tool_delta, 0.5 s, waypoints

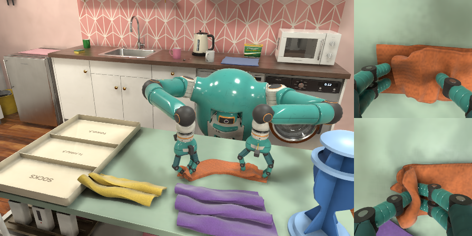R 39 591 818, 3 100 2, 87 -4 49, 0, tips 0 -9 142, 12 9 144, -12 8 144. L 304 588 830, 0 100 0, -92 0 39, 64, tips 0 41 146, 12 -40 147, -12 -39 147. Base. Camera 1408, 0 41 91, 100 -1 0

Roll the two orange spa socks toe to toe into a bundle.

R500505502500500500499t500518490i500485493m500486493 L500500500500500500499t500499500i500499499m500499499
